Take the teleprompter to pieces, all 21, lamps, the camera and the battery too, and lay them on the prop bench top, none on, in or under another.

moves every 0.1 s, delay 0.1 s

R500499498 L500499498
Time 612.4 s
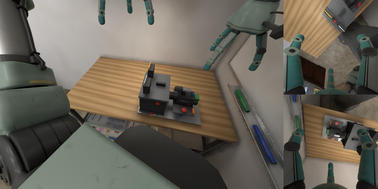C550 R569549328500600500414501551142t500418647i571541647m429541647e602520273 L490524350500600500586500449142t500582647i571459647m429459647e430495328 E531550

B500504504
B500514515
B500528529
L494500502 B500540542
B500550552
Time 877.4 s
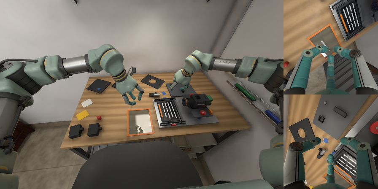C547 R563614377494594534507535406060t500462646i532519646m467519646e616547308 L497600335534594504593466510020t500518647i516491647m485491647e411549309 E494546

R521471491489521499500
R520474490489522499500
R520477489490522499500
R520481488492522500500
R521485487494522501500
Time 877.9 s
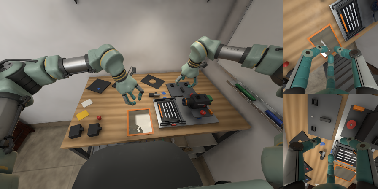C547 R572604374503598521480521404060t500462646i532519646m467519646e615540308 L497600335534594504593466510020t500518647i516491647m485491647e411549309 E494546

R523489485495523501500
R524492484496523502500
R524495484497523502500
R523497484497523503500
R522497485497524503500
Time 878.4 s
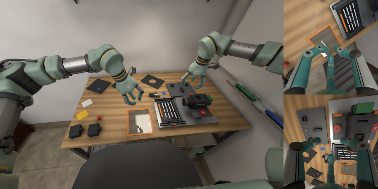C547 R581601368505599513451514414060t500462646i532519646m467519646e619538304 L497600335534594504593466510020t500518647i516491647m485491647e411549309 E494546

R522497484497524503500e511499489
R523496484497524502500
R524495484497523502500
R525496483497523502500
R524495484498523502500
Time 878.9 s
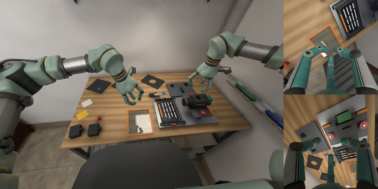C547 R590601362505600508426509433060t500462646i532519646m467519646e625538299 L497600335534594504593466510020t500518647i516491647m485491647e411549309 E494546

R524496483498524502500
R522496483498524502500
R522496483497524503500
R522496483497523503500
R523497483497523503500
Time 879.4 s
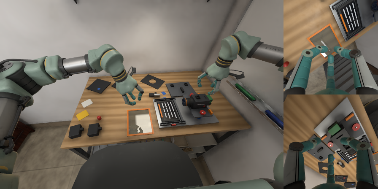C547 R599600356503600503409504460060t500462646i532519646m467519646e630539292 L497600335534594504593466510020t500518647i516491647m485491647e411549309 E494546

R521499484498521502500
R518502486498518502500
R514507489499514501500
R510511491499510501500
R506513493500507500500
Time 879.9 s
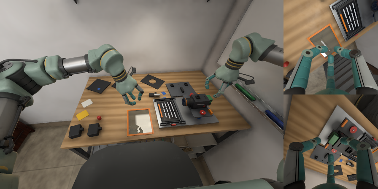C547 R607601351500600500401501484060t500462646i532519646m467519646e635541287 L497600335534594504593466510020t500518647i516491647m485491647e411549310 E494546

R503513495500504500500
R502511496500503500500
R501508498
R500505499
hold
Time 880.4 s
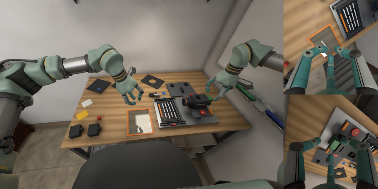C547 R608606350500600500401500490060t500462646i532519646m467519646e636544285 L497600335534594504593466510020t500518647i516491647m485491647e411549309 E494546

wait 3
R499499499
R499500500
R500502501
R500504501
R500506501
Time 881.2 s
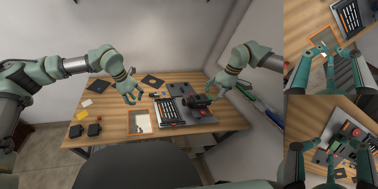C547 R608607350500600500401500490060t500462646i532519646m467519646e636545285 L497600335534594504593466510020t500518647i516491647m485491647e411549309 E494546

R499508500
R499508499
R499507499
R499506499
R499506499
